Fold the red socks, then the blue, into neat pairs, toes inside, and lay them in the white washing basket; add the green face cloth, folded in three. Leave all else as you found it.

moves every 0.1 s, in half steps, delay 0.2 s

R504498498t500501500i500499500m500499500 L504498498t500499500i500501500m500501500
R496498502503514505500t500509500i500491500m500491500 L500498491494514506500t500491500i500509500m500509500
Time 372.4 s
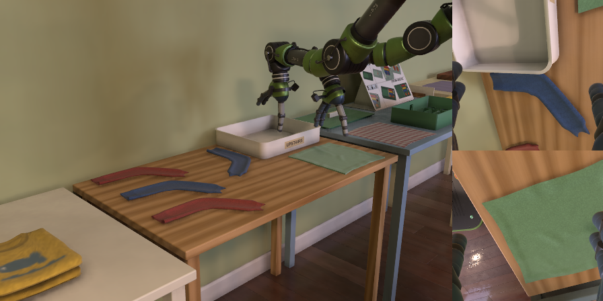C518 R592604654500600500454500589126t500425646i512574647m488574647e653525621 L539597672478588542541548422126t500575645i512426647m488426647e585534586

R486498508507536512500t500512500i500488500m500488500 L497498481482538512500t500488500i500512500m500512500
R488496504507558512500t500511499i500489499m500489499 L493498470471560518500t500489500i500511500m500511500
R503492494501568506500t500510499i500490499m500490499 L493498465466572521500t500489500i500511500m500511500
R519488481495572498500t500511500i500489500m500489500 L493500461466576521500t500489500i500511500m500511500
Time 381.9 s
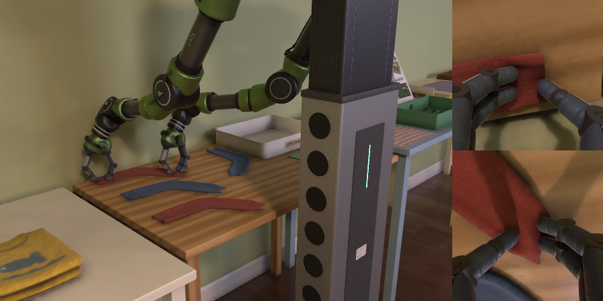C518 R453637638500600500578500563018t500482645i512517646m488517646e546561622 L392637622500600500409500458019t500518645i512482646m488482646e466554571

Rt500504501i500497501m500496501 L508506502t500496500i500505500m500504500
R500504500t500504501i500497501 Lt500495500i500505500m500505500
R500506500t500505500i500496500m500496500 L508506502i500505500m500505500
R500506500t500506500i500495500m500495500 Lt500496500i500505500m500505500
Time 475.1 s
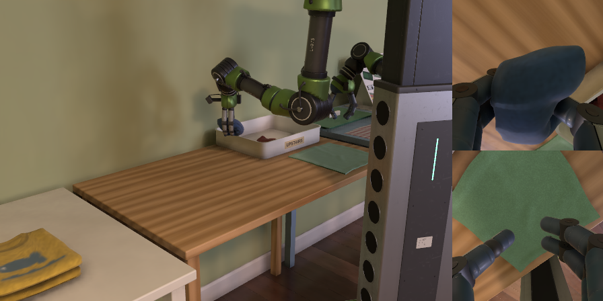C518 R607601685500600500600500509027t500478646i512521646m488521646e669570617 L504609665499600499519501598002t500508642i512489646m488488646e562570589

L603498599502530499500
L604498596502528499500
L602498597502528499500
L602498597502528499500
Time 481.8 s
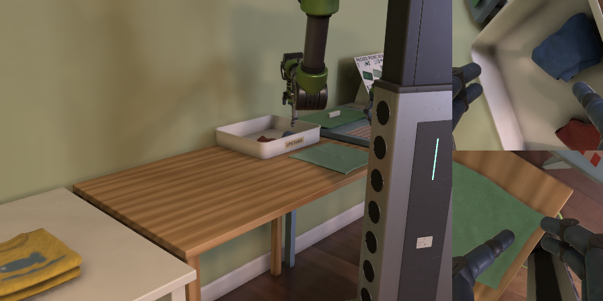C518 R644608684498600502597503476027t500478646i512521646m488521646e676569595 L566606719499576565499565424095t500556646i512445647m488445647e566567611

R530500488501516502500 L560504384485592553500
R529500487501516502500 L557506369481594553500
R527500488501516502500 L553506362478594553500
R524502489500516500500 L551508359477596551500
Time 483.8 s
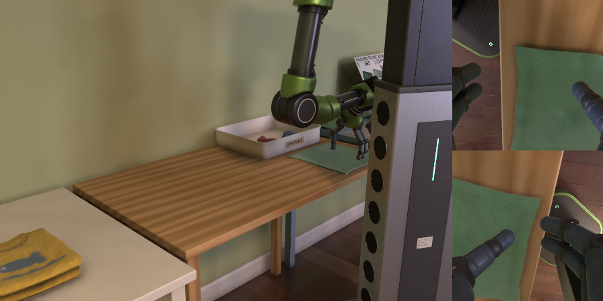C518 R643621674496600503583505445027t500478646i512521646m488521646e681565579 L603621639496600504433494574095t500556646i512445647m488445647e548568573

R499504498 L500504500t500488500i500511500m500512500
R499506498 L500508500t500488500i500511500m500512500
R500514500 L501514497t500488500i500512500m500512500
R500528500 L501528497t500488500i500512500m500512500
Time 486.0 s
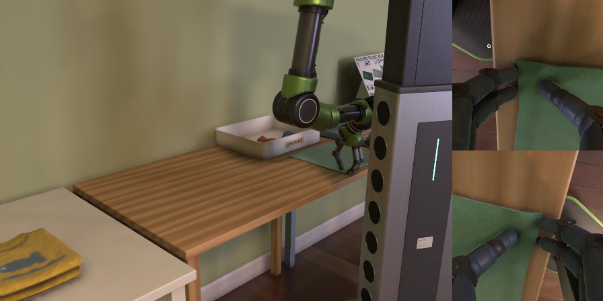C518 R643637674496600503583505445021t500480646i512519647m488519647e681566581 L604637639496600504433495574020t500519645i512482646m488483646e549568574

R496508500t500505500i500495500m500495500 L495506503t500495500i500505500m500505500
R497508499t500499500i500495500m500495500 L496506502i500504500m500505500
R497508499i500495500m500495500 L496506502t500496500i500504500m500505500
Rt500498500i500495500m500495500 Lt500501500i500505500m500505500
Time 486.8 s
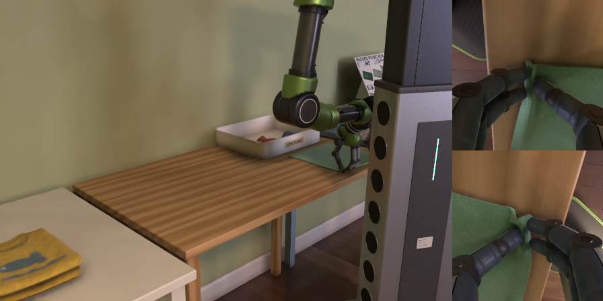C518 R642637675495600503583506445004t500485645i512506647m488507647e681566582 L603637640496600504433494574003t500514645i512492647m488494647e549568574

Ri500495500m500495500 L493506504i500505500m500505500
Rt500506498i500495497m500495497 Li500506500
Rt500516493i500488493m500488493 Lt500493498i500506497m500507497
R502504495t500524488i500482489m500482489 L500504496t500483493i500513493m500514493
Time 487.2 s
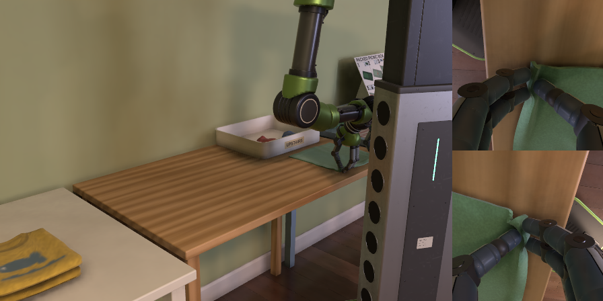C518 R641637675495600503583506445000t500485645i512502647m488503647e681566583 L602637640496600504433494574001t500515645i512496647m488497647e549568573

R509498488 L508500489t500475487i500519489m500520488
R520492478m500483491 L517492477
R527486470 L525486471
R529482469 L528482467
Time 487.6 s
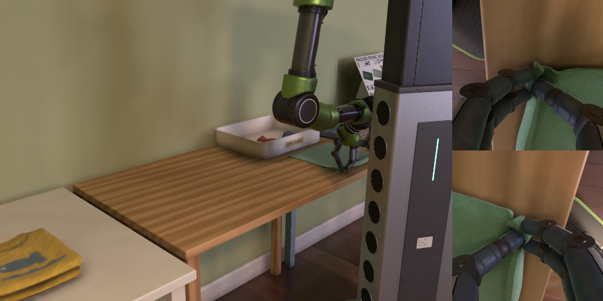C518 R642637674495600503583506445000t500487644i512501645m488501645e681566581 L603637639496600504432494574000t500513644i512498646m488499646e549568574

R525482471 L525482471
R519476481 L516478480
R509470491 L509470491
R497456504 L496458502
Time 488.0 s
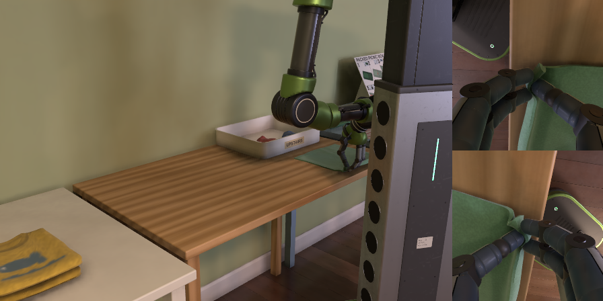C518 R646634669495600503583506445000t500487644i512501645m488501645e680564575 L607634635496600504433494574000t500513644i512498646m488499646e548568576

R487446514499500498500 L486446512497500499500
R477440524 L476442522
R470442532498500496500 L470442530498500496500
R463454540 L462456539
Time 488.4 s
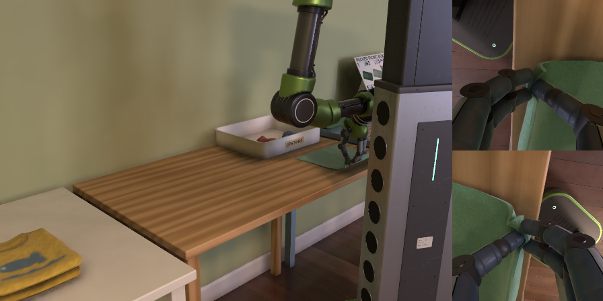C518 R645627671496600503583505445000t500487644i512501645m488501645e681564576 L606626636497600503433495574000t500513644i512498646m488499646e547568574

R458470548498500496500 L456470544498500496500
R456492549498500496500 L455494547497500499500
R456514549498500496500 L455514547497500499500
R460534544498500496500 L461536541497500499500
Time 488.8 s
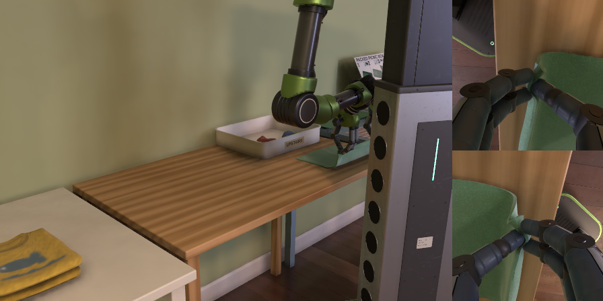C518 R639621678498600502584503445000t500487644i512501645m488501645e681567585 L600621643499600502432498574000t500513644i512498646m488499646e549568571

R464548540 L464550535
R471556531499500498500 L471558527
R477556524 L477558521500500500500
R485552515 L483552516
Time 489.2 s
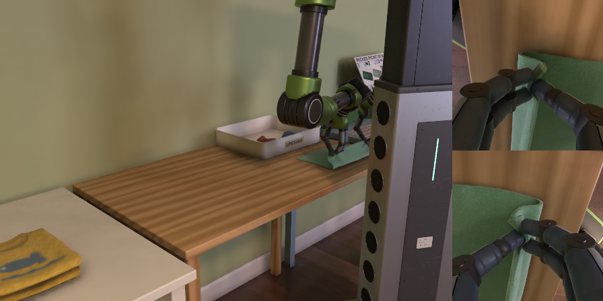C518 R633626684500600500584501445000t500487644i512501645m488501645e680569593 L594626649500600500433500574000t500513644i512498646m488499646e551568569

R490544510500500500500 L490546510
R496530505 L495532503
L497518499
R500506500
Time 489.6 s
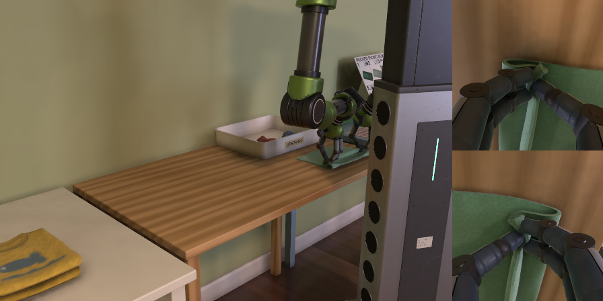C518 R630635687500600500584500445000t500488643i512501645m488501645e678570598 L591635652500600500432500574000t500513644i512498646m488499646e554568570

hold
hold
R499502503 L496502502
R494502506t500516493i500489494m500490494 L494502506t500482492i500512493m500512493
R493500508t500503498i500505499m500505499 L491498509t500496498i500496498m500496498
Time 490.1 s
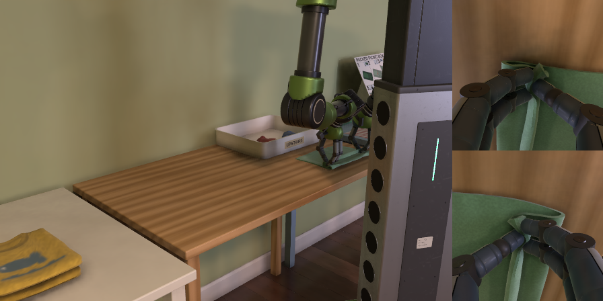C518 R630636687500600500584500445000t500488643i512501645m488501645e678570599 L591636652500600500432500574000t500513644i512498646m488499646e554568569

R491494509t500492501i500518501m500518501 L491492509t500508501i500483500m500482500
R493476508t500489502i500520501m500520501 L490476507t500511502i500482501m500480501
R491458509t500487503i500518502m500519502 L490460510499500498500t500512502i500484501m500481501
R481446519499500498500t500494502i500508501m500509501 L482448521t500506501i500492501m500491501
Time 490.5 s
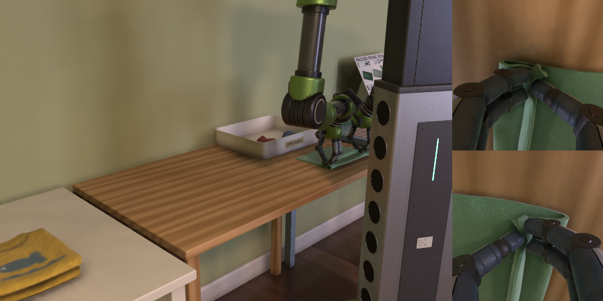C518 R629636689500600500584500445003t500487643i512507645m488507645e678570600 L590635653500600500433500574003t500513644i512492645m488493646e554568570

R469442535498500496500i500502500m500502500 L470444537498500496500t500502500i500498500m500498500
R446450565496500493500t500501500m500499500 L448450564495500496500
R428460591494500492500 L430460590492500493500t500499500m500502500
R412468611493500490500 L416468611491500491500
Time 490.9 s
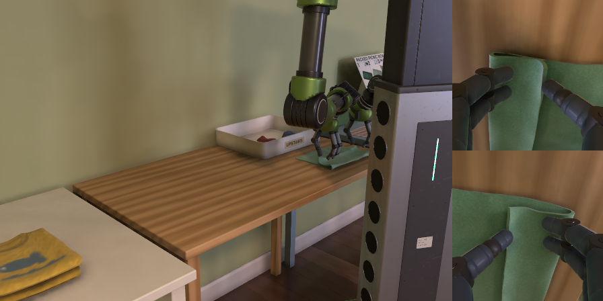C518 R626627693501600500584499445030t500476646i512522647m488523647e675570607 L587627657501600499433501574029t500524646i512478647m488477647e557569570

R409472615492500489500 L413474613491500491500
R434478583 L434480583
R463486545
L486494512
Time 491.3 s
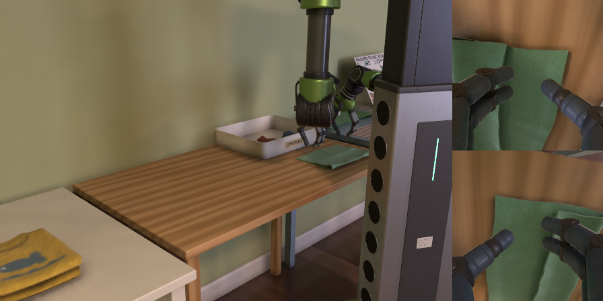C518 R612622710507600495583492445028t500477646i512522646m488522647e663568629 L574622674506600493433509573027t500523646i512478647m488478647e565570582

hold
hold
hold
hold
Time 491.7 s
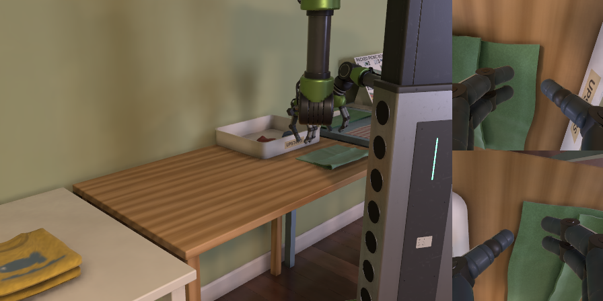C518 R609621713508600495583490445028t500477646i512522646m488522647e662567631 L571621678507600493433510574027t500523646i512478647m488478647e565570583

hold
R500500500 L500500500
R500500500 L502500499
hold
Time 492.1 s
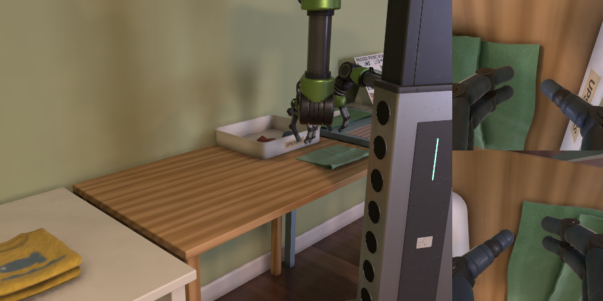C518 R609621714508600495583490445028t500477646i512522646m488522647e662567631 L571621678507600493433509573027t500523646i512478647m488478647e565570584

hold
hold
R503522496500502500500 L499522498500502500500
R504544491500504500500 L496544497500504500500
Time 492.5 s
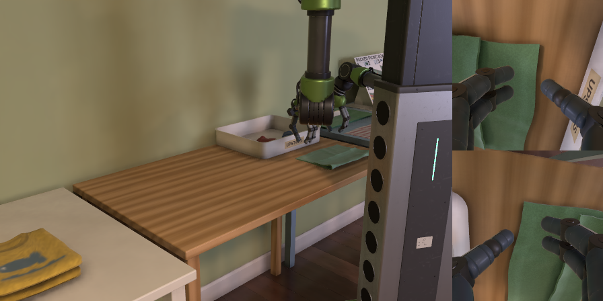C518 R609622714508600495583490445028t500477646i512522646m488522647e661567632 L571622678506600493433509573027t500523646i512478647m488478647e565570584

R505562488500506500500 L495562496500506500500
R505564488 L496562497500506500500
R502556492502504499500 L498556496
R502548495 L499546498
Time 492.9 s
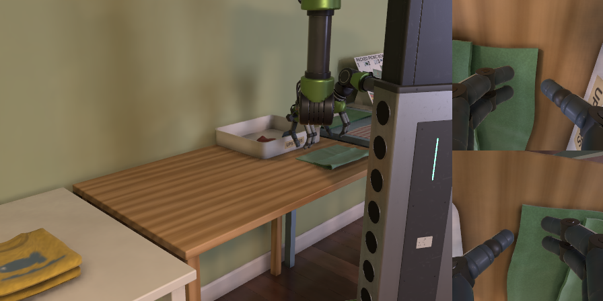C518 R610630713508600494582490443028t500477646i512522646m488522647e662568631 L570630678506600493435510575027t500523646i512478647m488478647e565570583

R501540497 L499540498
R501534497 L502534499
R501522497 L501524497
R503514496
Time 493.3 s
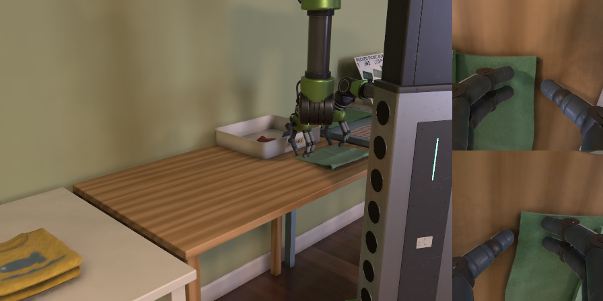C518 R610637712508600495581490443027t500478645i512522646m488522647e662568631 L570637678506600492435510576027t500522645i512478647m488478647e565570584

Lt500502501
Rt500498501
R504512495497500499500t500497501
Lt500503501m500500499
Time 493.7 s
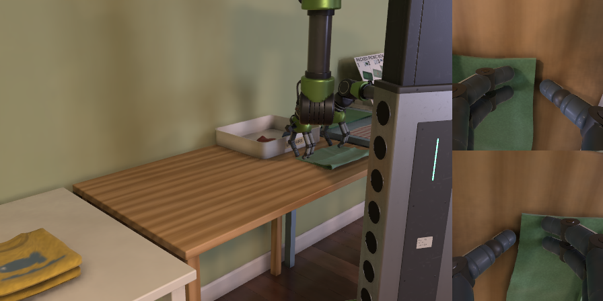C518 R610637713507600496581492442026t500479645i512522646m488522647e662567631 L570637678506600494435508576026t500521645i512478647m488478647e565570584

Ri500499500
Rt500496502
Rt500502501i500495500m500495500 L503510496t500497501i500505500m500504500
R506510494t500503501 L504508495
Rt500503501i500495500m500495500 Li500505500
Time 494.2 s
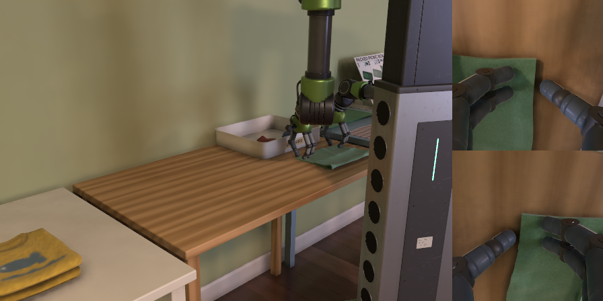C518 R610637713507600496581492442026t500479645i512522646m488522647e662567631 L570637678506600494435508576026t500521645i512478647m488478646e565570584

R510510493t500504500i500495500m500495500 L505508493t500496500i500505500m500504500
Rt500504500i500495500m500495500 L506508490t500496500i500505500m500504500
R510512490t500505500i500495500m500495500 Lt500496500i500505500m500504500
R510510490i500495500m500495500 L506508490t500496500i500505500m500504500
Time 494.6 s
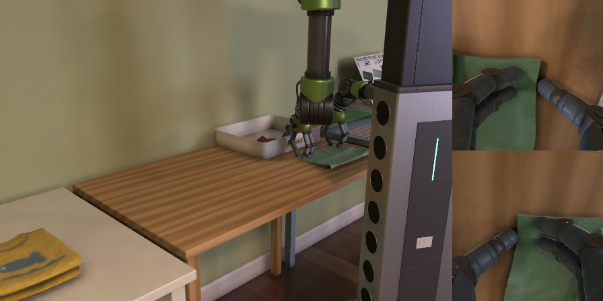C518 R610637713507600495581492442017t500482645i512515646m488516647e662568630 L570637678506600494435508576017t500518645i512484647m488483646e565570584

Rt500504500i500495500m500495500 L504508491t500496500i500505500m500504500
R510510493t500504500i500495500m500495500 L505508493i500505500m500504501
R508510494i500496500m500495500 L503506494t500497501i500505500m500504501
Rt500504500i500496500m500495500 L503506494t500497500i500505500m500504500
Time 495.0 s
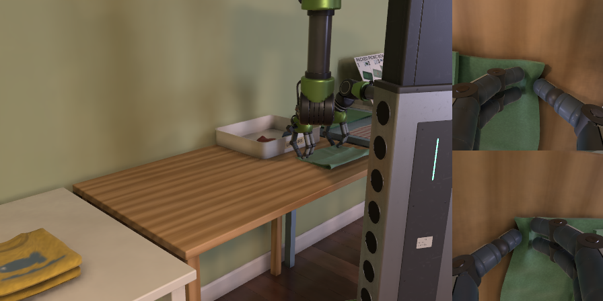C518 R611637712507600495581491442007t500486645i512510646m488510647e662568630 L571637677506600493435509576008t500514645i512489646m488488646e565570583

R506510494i500496500m500495500 L503508494t500496500i500505500m500505500
R506510494t500504500i500496500m500500501 L503508494t500495500i500505500m500505500
R506510494t500505500i500496500m500501500 Li500500501m500505500
R506510494t500503500i500495500m500501500 L502508495t500495500i500499500m500505500
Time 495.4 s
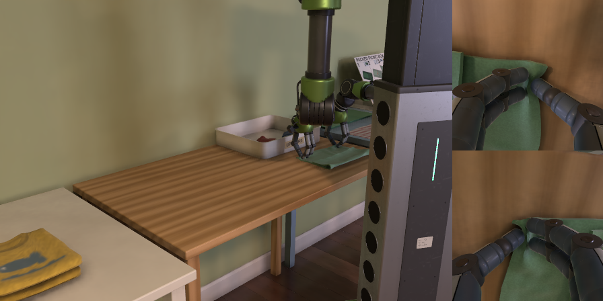C518 R611637711507600495581491442002t500488646i512507646m488507647e663568629 L572637676506600493435509576001t500511646i512493647m488492647e565570583

Rt500505498i500496499m500496499 Lt500494500m500506500
R507504492t500514493i500489495m500487495 L503502494t500498499i500501499m500501499
R509492491t500523487i500482490m500481491 L504492491t500489495i500509497m500509496
R512474484500500500500t500525486i500481490m500480490 L509476486t500479489i500517493m500516492
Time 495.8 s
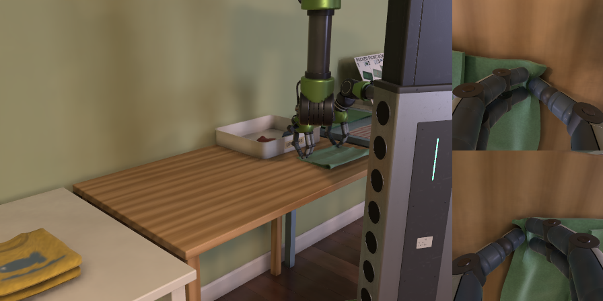C518 R612637711507600495581491442000t500489646i512506647m488507647e663568629 L572637676506600493435509576000t500510647i512492647m488494647e565570582

R516454480t500525486 L515454481501500502500t500474484i500521490m500521489
R522438473501500502500 L520440473
R526434468502500504500 L525436466504500503500t500475485
R532440462502500504500 L530440463504500503500
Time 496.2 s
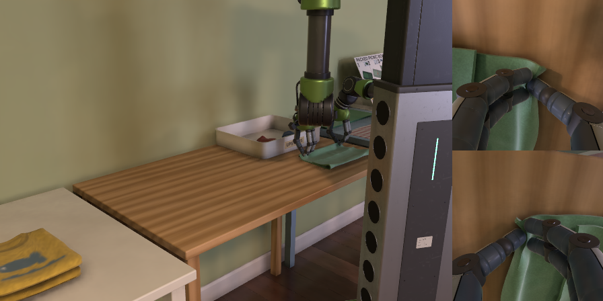C518 R614631709507600495581491442000t500489645i512505646m488506646e665569625 L574632674506600493435509576000t500508645i512496646m488496646e564570580

R536448458502500504500 L533446460504500503500
R542458455502500504500 L537456455504500503500
R545470449503500505500 L541470449504500503500
R546486446 L543488445505500504500
